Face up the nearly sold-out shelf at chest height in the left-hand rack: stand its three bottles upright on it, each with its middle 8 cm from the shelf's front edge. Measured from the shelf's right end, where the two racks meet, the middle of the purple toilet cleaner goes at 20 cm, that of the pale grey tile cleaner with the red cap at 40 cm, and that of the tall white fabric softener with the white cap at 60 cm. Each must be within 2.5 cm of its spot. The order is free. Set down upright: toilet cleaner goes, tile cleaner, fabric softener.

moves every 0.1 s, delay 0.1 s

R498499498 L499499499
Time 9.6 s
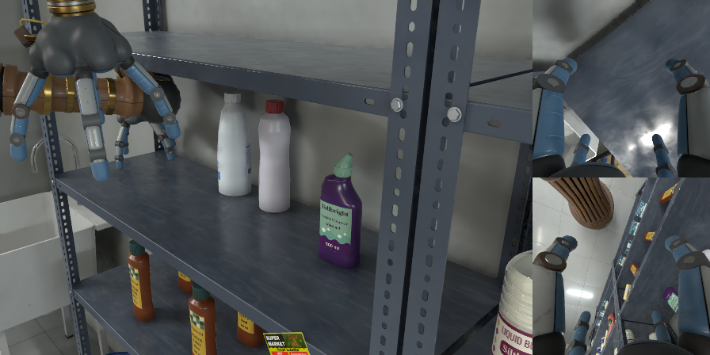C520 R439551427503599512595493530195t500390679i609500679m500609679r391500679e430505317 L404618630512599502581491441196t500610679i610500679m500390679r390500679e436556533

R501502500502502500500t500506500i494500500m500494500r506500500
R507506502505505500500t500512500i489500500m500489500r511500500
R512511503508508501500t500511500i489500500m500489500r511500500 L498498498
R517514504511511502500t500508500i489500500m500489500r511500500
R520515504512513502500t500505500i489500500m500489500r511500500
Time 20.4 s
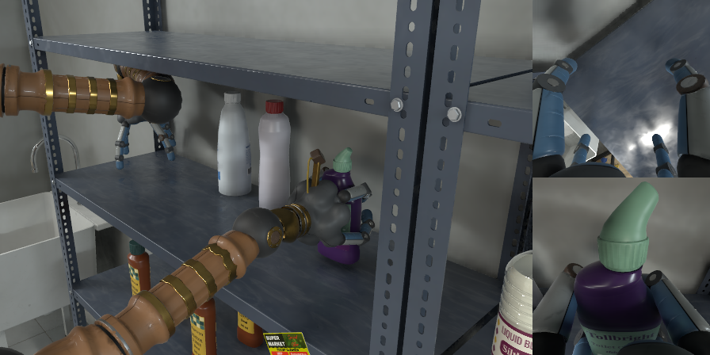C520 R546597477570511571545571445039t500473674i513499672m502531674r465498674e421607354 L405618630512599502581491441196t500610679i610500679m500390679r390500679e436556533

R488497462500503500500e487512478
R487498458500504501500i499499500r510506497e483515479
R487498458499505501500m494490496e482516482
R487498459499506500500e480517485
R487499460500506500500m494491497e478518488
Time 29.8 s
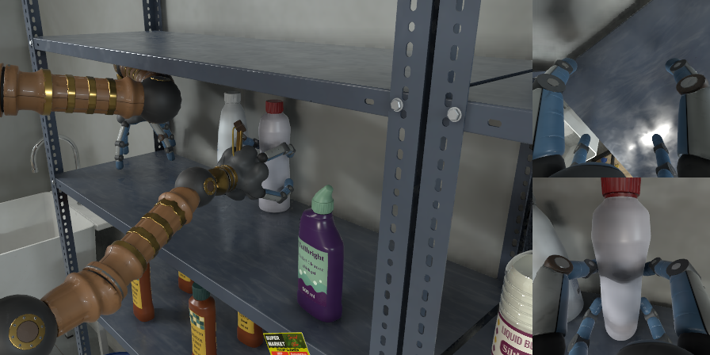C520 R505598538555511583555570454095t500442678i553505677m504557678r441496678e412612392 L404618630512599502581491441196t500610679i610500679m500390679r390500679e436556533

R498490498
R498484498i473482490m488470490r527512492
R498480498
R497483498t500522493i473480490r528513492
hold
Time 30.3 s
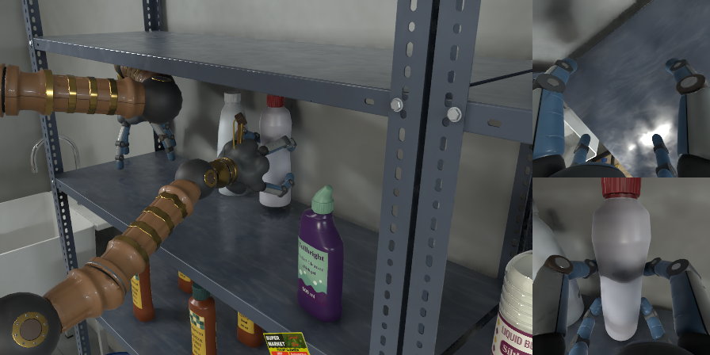C520 R505592538555511583554570454095t500443678i552505677m504557678r441497678e413610392 L405618630512599502581491441196t500610679i610500679m500390679r390500679e436556533

Ri473479489m487470490r528515491
Ri473478489
R498497497
R495497487501501499500
R492497475501502499500i473478490m485470490r528516491
R490496463501503500500e490517480
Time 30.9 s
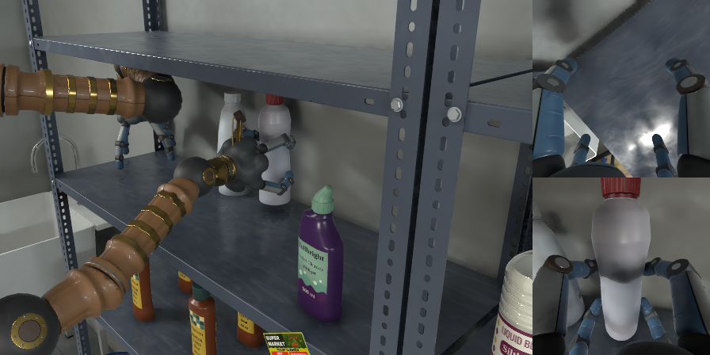C520 R504592535556511582554570454095t500443678i553505677m504558678r441497678e411615389 L405618630512599502581491441196t500610679i610500679m500390679r390500679e436556533

R489495454500504500500e486520476
R488496451500505499500m484469490r528517491e482523476
R488497452500505499500e480522478
R488498453501505500500m483469490r528518491e478521479
R488498453501506500500e476520480
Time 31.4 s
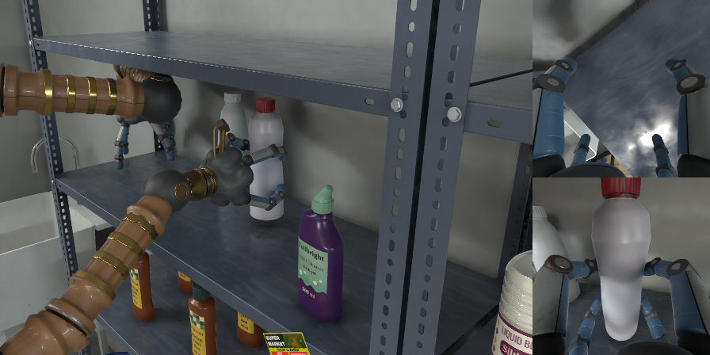C520 R499592509563511577550570449095t500443678i553505677m504558678r441497678e399628374 L404618630512599502581491441196t500610679i610500679m500390679r390500679e436556533

R487498452500506500500
R487497451500505500500m482469489r529519490
R488497451500505499500
R488498452500506499500e472515486
R488500454501506500500e472514488
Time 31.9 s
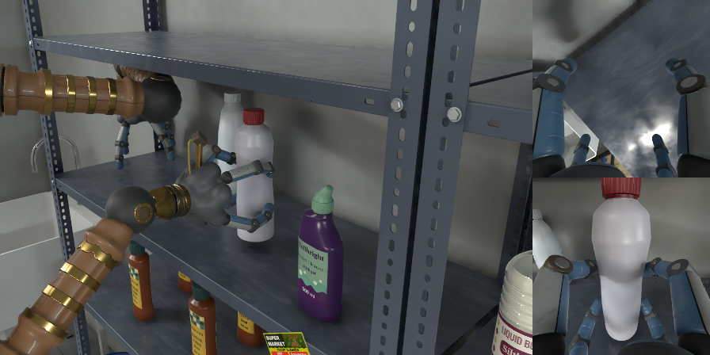C520 R493592483571510570545570444095t500443678i553505677m504558678r441498678e381639365 L404618630512599502581491441196t500610679i610500679m500390679r390500679e436556533

R489503457501505500500t501522494i474478490m481468489r529520490
R491506467500504500500
R493508478
R496507489500501500500t501522494m480468489
R498506496t501516496i478486493m488473492r524511493
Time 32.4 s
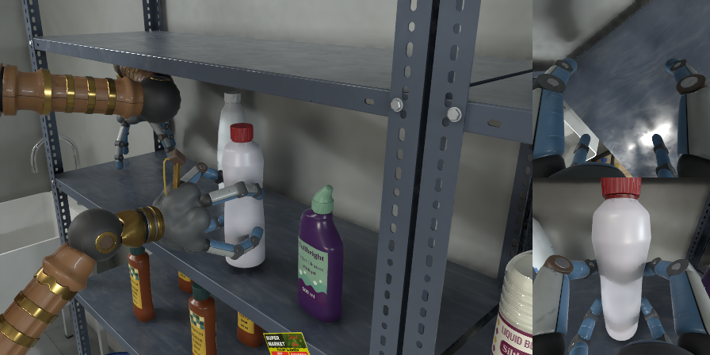C520 R489596465575511565540570442095t500443678i553505677m504558678r441498678e367645362 L404618630512599502581491441196t500610679i610500679m500390679r390500679e436556533

R498504499t500506499i493496499m496491499r508504499
R498501499t500499500i501500500m500501500r499500500
Rt500499500i501499500
Rt500498500i502498500m499501500r498501500
Rt500498500i502498500m499501500r498501500
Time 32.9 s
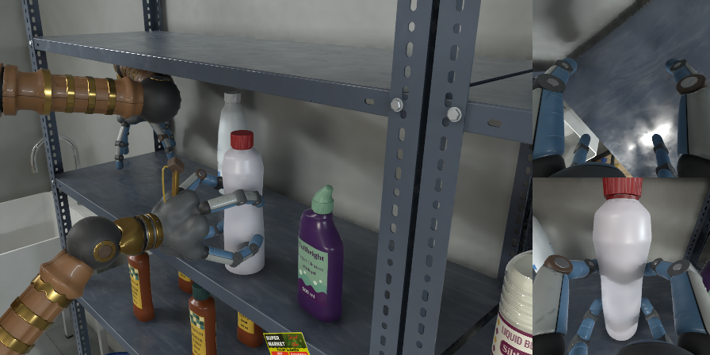C520 R489597465576511565540570441100t500441678i554507678m505561678r439497678e367645363 L404618630512599502581491441196t500610679i610500679m500390679r390500679e436556533

Rt500494500i507497500m498505500r495502500
Rt500487500i517495500m496512500r487503500
Rt500482500i522495500m496517500r482503500
R498500498t500484500i519497500m498516500r484501500
R498501498t500492500i511499500m499509500r492500500
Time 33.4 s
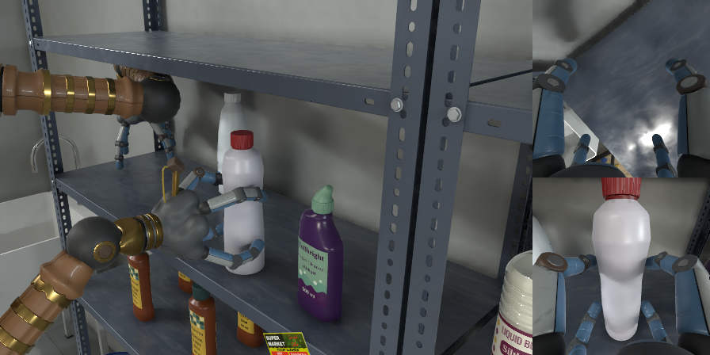C520 R489598465576510565540570441131t500424678i574501678m501575679r424500678e366645363 L404618630512599502581491441196t500610679i610500679m500390679r390500679e436556533

hold
hold
hold
R488496491t500496500i504499500m500505500r496500500
R475494484t500491500i508499500m500509500r492500500
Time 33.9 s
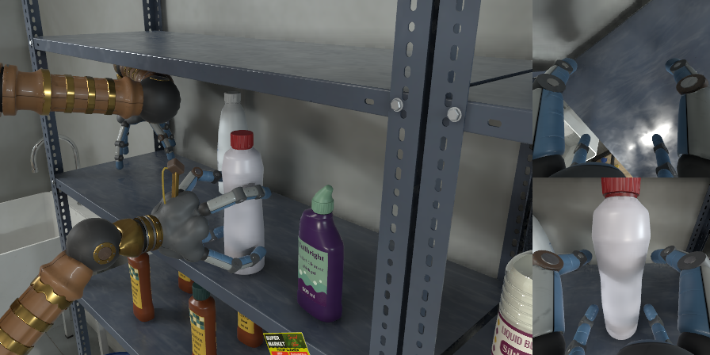C520 R487597463576510565540570442143t500419678i582501678m500581679r418500678e364646363 L404618630512599502581491441196t500610679i610500679m500390679r390500679e436556533

R461493483500498500500
R452492487500497500500
R452494500500494500500
R457497515500491500500
R468500531500489500500
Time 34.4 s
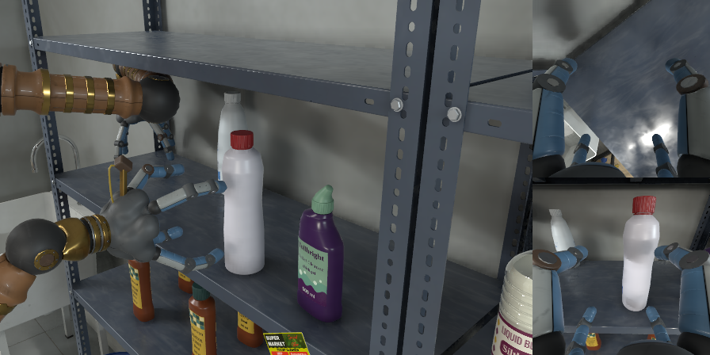C520 R463594462570510571546570445158t500411678i588500678m500589679r411500678e344650367 L404618630512599502581491441196t500610679i610500679m500390679r390500679e436556533

R479501543500487500500
R491502549500486500500
R499504551500486500500e553490492
R505504551500486500500
R508504550500487500500
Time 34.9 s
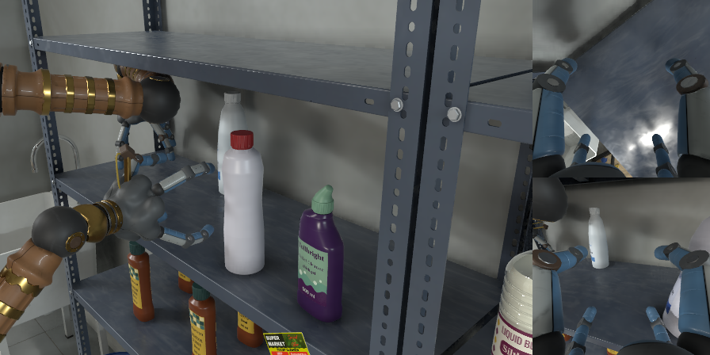C520 R459596490550511586558570458159t500411678i588500678m500589679r411500678e365646364 L405618630512599502581491441196t500610679i610500679m500390679r390500679e436556533

R510503550501488500500
R513503550501489500500
R515503550500489500500e559469510 L498499499
R516503549500490500500e557465514
R515502548500493500500e549465520
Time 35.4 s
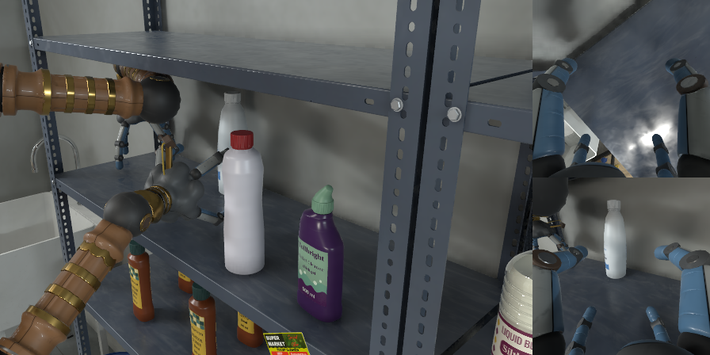C520 R467599519531510594565570471159t500411678i588500678m500589679r411500678e395631369 L404618630512599502581491441196t500610679i610500679m500390679r390500679e436556533

R513501547500494500500
R509500541500496500500
R506499532500498499500
R502499522
R500498513500500500500
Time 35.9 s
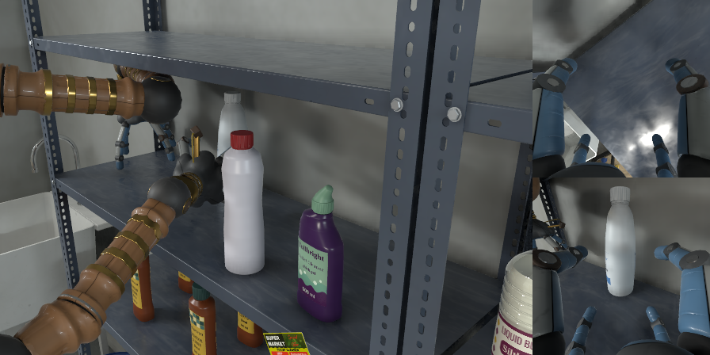C520 R472600541525511596567570475159t500411678i588500678m500589679r411500678e409618381 L404618630512599502581491441196t500610679i610500679m500390679r390500679e436556533

R499498505
hold
hold
hold
hold
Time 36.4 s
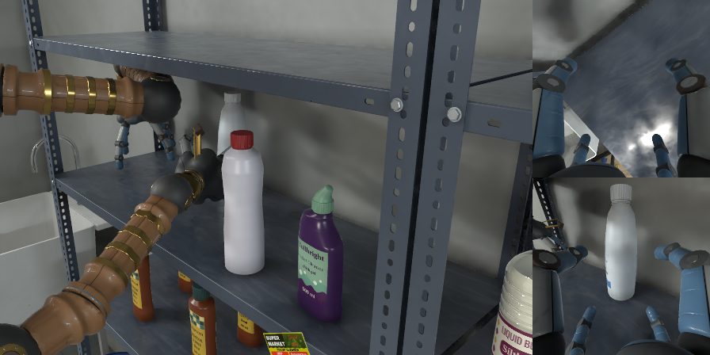C520 R472600542525511596567570475159t500411678i588500678m500589679r411500678e409617383 L404618630512599502581491441196t500610679i610500679m500390679r390500679e436556533

hold
R498498499
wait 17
R498499500
R500499508
R502499517500501500500
R504500526500502500500e507484525
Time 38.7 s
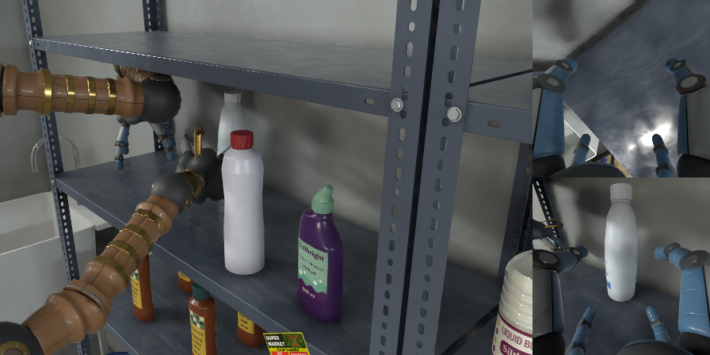C520 R473599545525511596566570475159t500411678i588500678m500589679r411500678e410615387 L404618630512599502581491441196t500610679i610500679m500390679r390500679e436556533

R506501532500503500500t500509500i496500500m500497500r504500500e508480531
R507500534t500510500i494500500m500495500r506500500
R507499532i493500500m500495500r506500500
R506498525t500501500i493500500m500494500r506500500
R504498516500501499500t500498500i494500500m500494500r506500500
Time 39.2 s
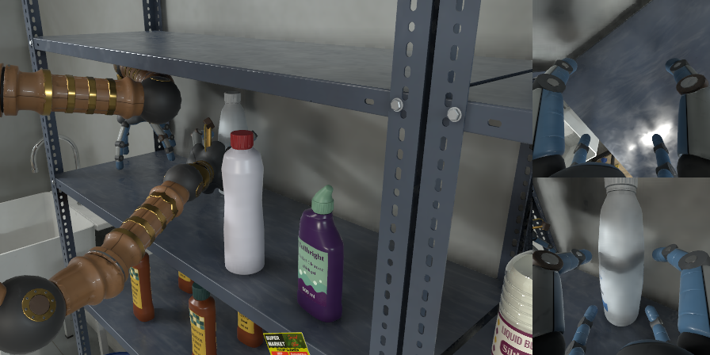C520 R478600563527511596566571474144t500420678i582500678m500584679r417500678e414604402 L404618630512599502581491441196t500610679i610500679m500390679r390500679e436556533

R501498507t500499500i494500500m500494500r506500500
Rt500502500i494500500m500494500r506500500
Rt500504500i494500500m500495500r506500500
Rt500504500i494500500m500495500r506500500
Rt500504500i495500500m500495500r501500500
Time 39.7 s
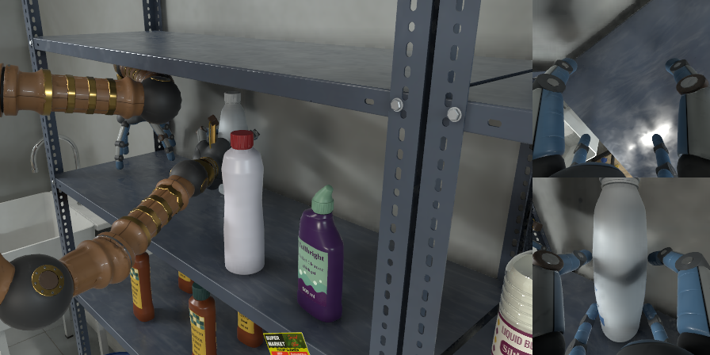C520 R479600567528511595566570473134t500422679i573500678m500576679r425500678e414602404 L404618630512599502581491441196t500610679i610500679m500390679r390500679e436556533

Rt500504500i495500500m500495500
Rt500505500i495500500m500495500
Rt500505500i495500500m500495500
Rt500505500i495500500m499500500
Rt500505500i495500500m500501500
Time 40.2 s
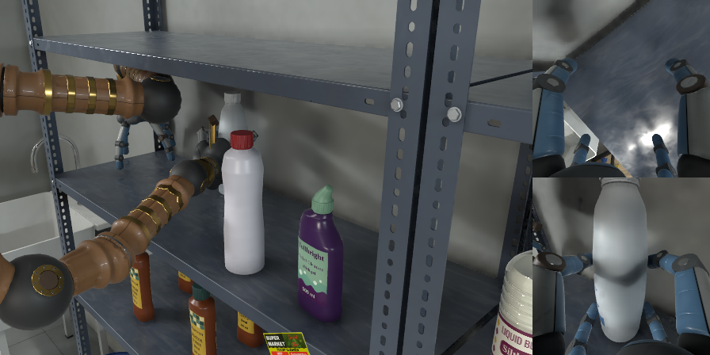C520 R479600567528511595566570473122t500429679i566500678m500570679r425499678e414602404 L404618630512599502581491441196t500610679i610500679m500390679r390500679e436556533

Rt500501500i499500500m500498500r502501500
Rt500509499i487500498m500483498r516501499
Rt500519497i473500494m500470494r530501496
Rt500525495i464499490m499463491r538501493
Rm496466492
Ri467495491m493469493r531506494
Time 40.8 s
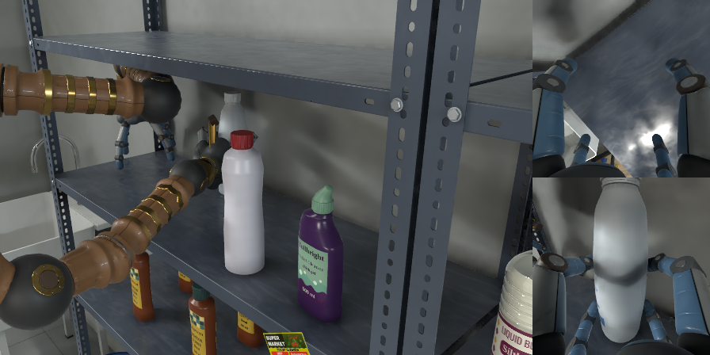C520 R479600567528511596566570473111t500433678i561503678m505564678r433495678e414602404 L404618630512599502581491441196t500610679i610500679m500390679r390500679e436556533

Ri468494491m492469493r530508494
Ri468493491
Ri468492491m491469493r530509494
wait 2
Rt500523495i468490490m490469492r530511493
hold
R497498498
R497495498i468488490m488469492r530512493
R497491498
R497485498i468487490r531513493
R497480498
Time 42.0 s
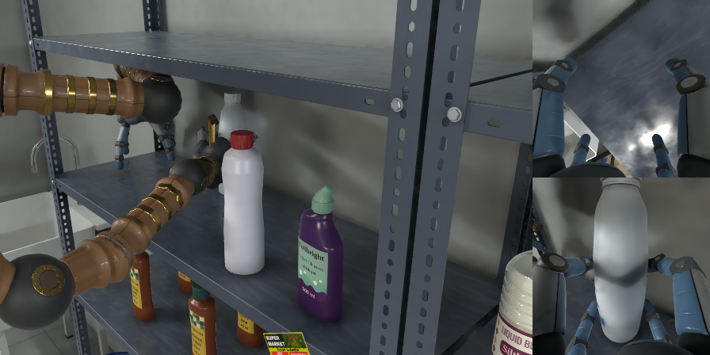C520 R479599567528511595566570472111t500434678i560504678m503565678r432496678e414603405 L405618630512599502581491441196t500610679i610500679m500390679r390500679e436556533

R497483497i469484491m489467492r532514493
R497489497i469483491
hold
R497494498501500500500t500521496i469481490m488467491r532515492
R498496496
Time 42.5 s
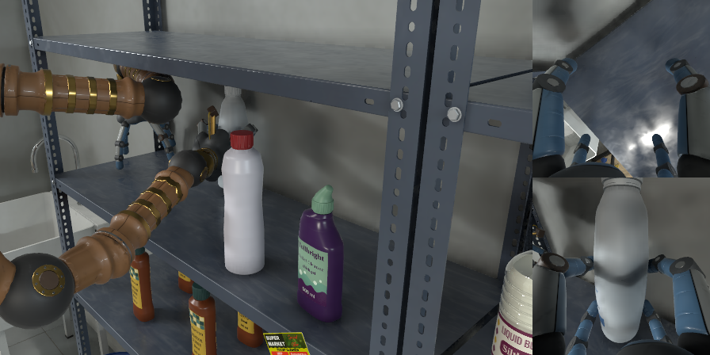C520 R479595567528511595566570473111t500434678i560504678m503565678r432496678e414602405 L404618630512599502581491441196t500610679i610500679m500390679r390500679e436556533

R499496487i469480490m487467491r532517492e504499493
R501497476501501500500e504505484
R502497463
R501497454501501500500i469478490m486467491r532518492
R498495451501502500500
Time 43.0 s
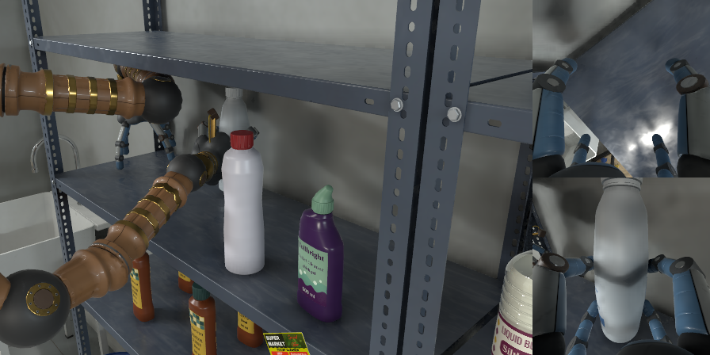C520 R481595555529510595565570472111t500434678i560504678m503565678r432497678e413610393 L404618630512599502581491441196t500610679i610500679m500390679r390500679e436556533

R493496452500502500500e491521469
R489497453m485467491r533519491
R486498454501501500500
R481498456501502500500r533520491
R477497457500502500500e475524476
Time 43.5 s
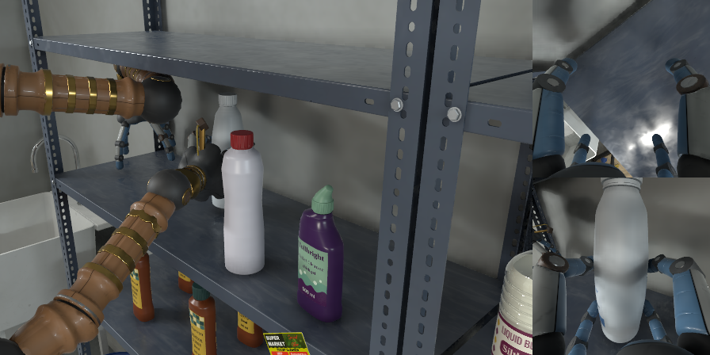C520 R477595528533510594564570469111t500434678i560504678m503565678r432497678e402626376 L404618630512599502581491441196t500610679i610500679m500390679r390500679e436556533

R474497458500502500500e473522478
R471498460501502500500m483467491r533521491e468523481
R468500464501502500500
R468502468
R474504477500501500500
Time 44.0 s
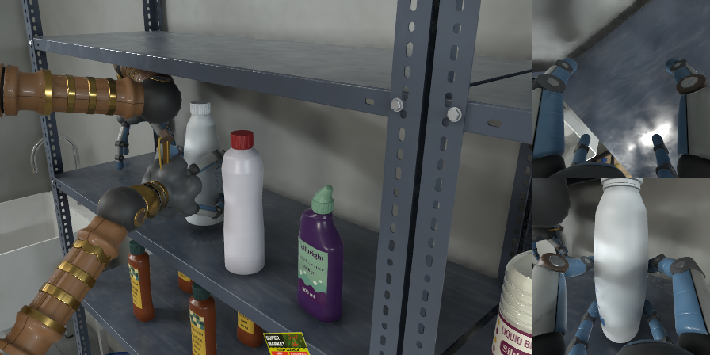C520 R462595506538510592563570466111t500435678i560504678m503565678r432498678e380640366 L404618630512599502581491441196t500610679i610500679m500390679r390500679e436556533

R481506485
R489506493
R496506498t501516497i474487493m491473494r528512494
R498504499t500505499i492496499m496491499r509504499
R498502499t500499500i501500500m500501500r499500500
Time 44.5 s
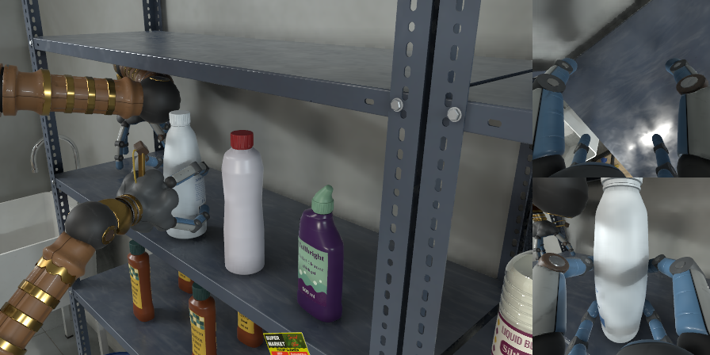C520 R456599501539511592562570466112t500435678i560505678m503566678r432497678e372643365 L404618630512599502581491441196t500610679i610500679m500390679r390500679e436556533

Rt500498500r499500500
R497499498t500498500i502498500m500501500r499501500
Rt500498500i502498500m500501500r499501500
Rt500495500i508498500m499504500r495501500
Rt500488500i518496500m497511500r488502500
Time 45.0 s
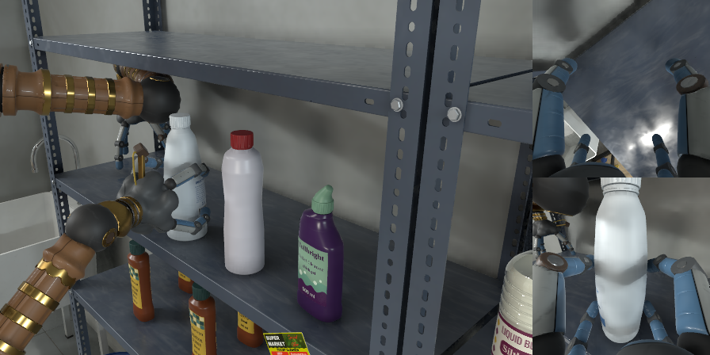C520 R456599501538510592563570466119t500431678i563505678m504569679r429497678e372643365 L404618630512599502581491441196t500610679i610500679m500390679r390500679e436556533

Rt500484500i521496500m497516500r484503500
R499500499t500484500i519497500m498517500r483502500
R499501499t500491500m499511500r491501500
Rr498500500
Rm500501500
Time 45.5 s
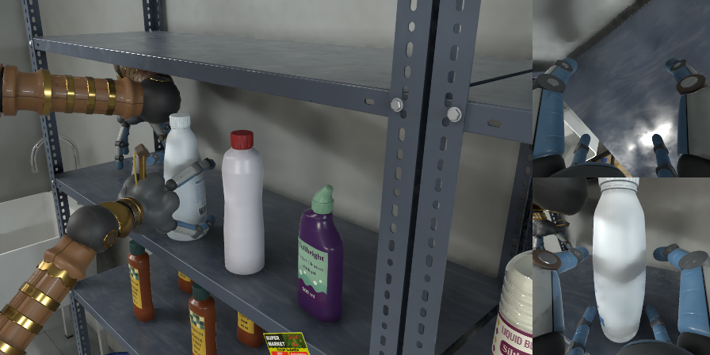C520 R456600501538510592562570466158t500411678i588500678m500589679r410500679e372644365 L404618630512599502581491441196t500610679i610500679m500390679r390500679e436556533

hold
hold
R494495488
R488492476t500498500i503500500m500502500r498500500
R483491465500501500500t500492500i508500500m500508500r493500500
R479489459t500487500i513500500m500513500r487500500
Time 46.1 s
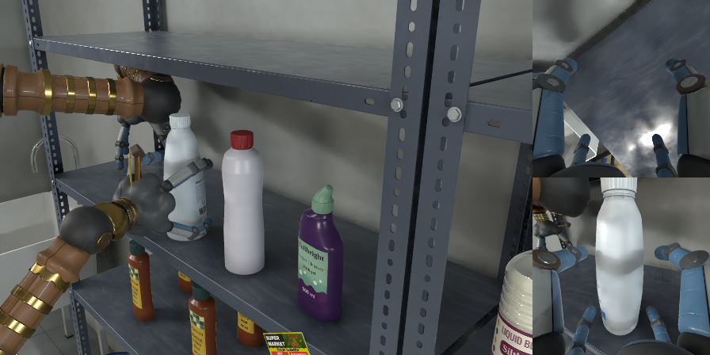C520 R453598494539510592562570466161t500410678i590500679m500590679r410500679e363646364 L405618630512599502581491441196t500610679i610500679m500390679r390500679e436556533

R477489457500501500500t500484500i516500500m500516500r484500500
R477491459500501500500t500491501i513500500m500513500r487500500
R480493466500501500500
R484495473500502500500t500497500
R488497481
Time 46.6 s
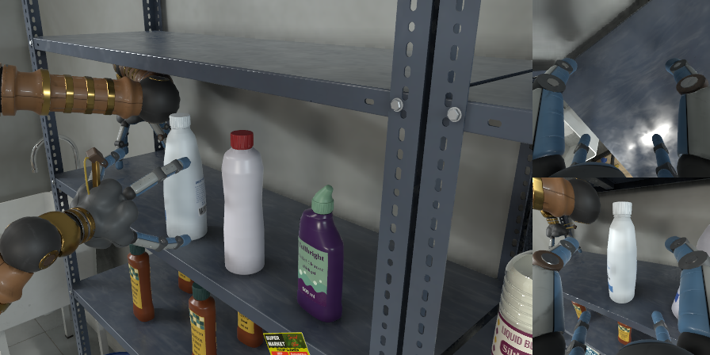C520 R442593473541510590561570464195t500393679i610500678m500610679r390500679e339650368 L404618630512599502581491441196t500610679i610500679m500390679r390500679e436556533

R492498488
R496498494
R498499497
hold
hold
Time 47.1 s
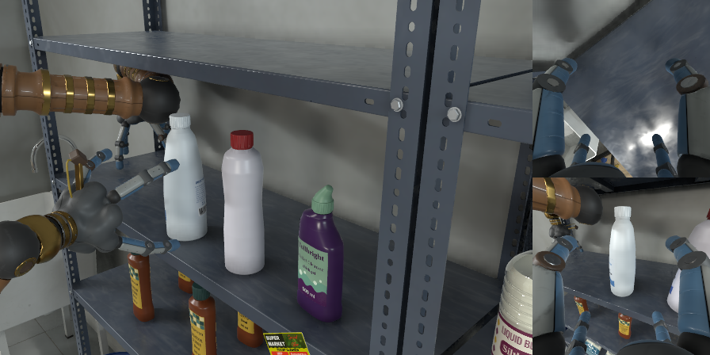C520 R439593469542510590561570464195t500390679i610500679m500610679r390500679e336650369 L404618630512599502581491441196t500610679i610500679m500390679r390500679e436556533

hold
hold
hold
R498499498
hold
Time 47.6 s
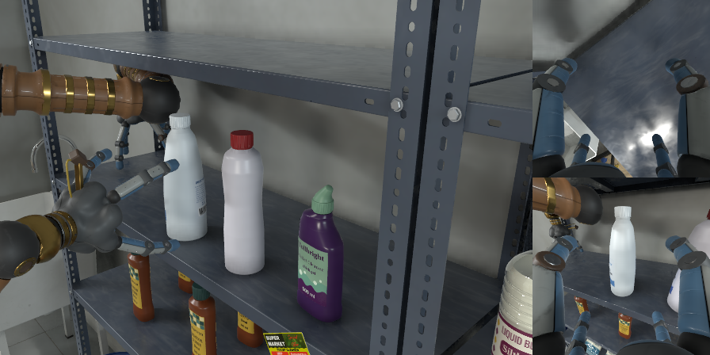C520 R439593469542510590561570464195t500390679i610500679m500610679r390500679e336650369 L404618630512599502581491441196t500610679i610500679m500390679r390500679e436556533

hold
hold
hold
hold
hold
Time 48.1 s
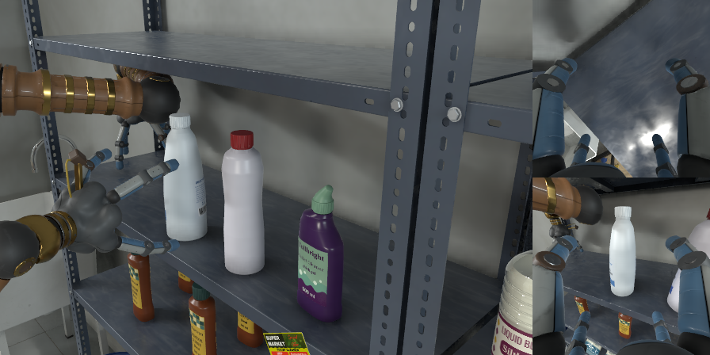C520 R439593469542510590561570464195t500390679i610500679m500610679r390500679e336650369 L404618630512599502581491441196t500610679i610500679m500390679r390500679e436556533

done
